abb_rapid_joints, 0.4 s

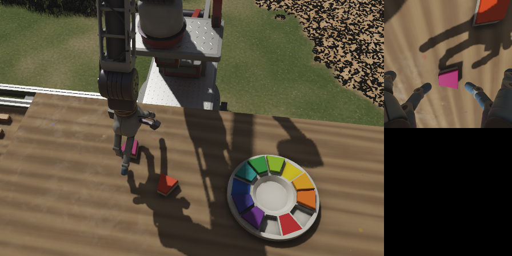R joints 0 31 120 0 29 11, 741 -3 893, 0 0 -100, 98 -19 0, 126, tips 18 -98 131, 18 104 128, -18 43 146, -18 -43 147. Torso joints 430. Camera 1249 227 1716, -57 -7 -82, -12 99 0
MoveAbsJ [0.4,30.7,120.3,-0.2,29.1,10.7], vmax, fine, tool0;
g_MoveTo 126.1;
Set_thumb [18.4,-98.3,130.9];
Set_index [18.4,103.8,128.0];
Set_middle [-18.4,42.5,146.5];
Set_ring [-18.4,-43.1,147.1];
Set_torso [430.0];

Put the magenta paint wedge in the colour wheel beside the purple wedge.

MoveAbsJ [0.3,31.3,120.2,0.0,28.5,10.6], vmax, fine, tool0;
Set_thumb [18.4,-97.8,131.5];
Set_index [18.4,104.1,127.7];
Set_middle [-18.4,42.6,146.4];
Set_ring [-18.4,-42.7,147.1];
